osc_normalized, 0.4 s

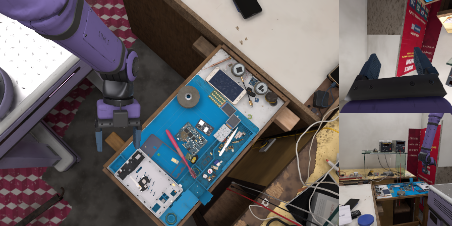R 619 105 274, 56 -69 -46, 64 71 -29, 77. Camera 737 156 933, -12 13 -98, 73 68 1

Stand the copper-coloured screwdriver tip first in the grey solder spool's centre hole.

[0.013, 0.556, -0.226, 0.091, -0.114, -0.094, -0.40]
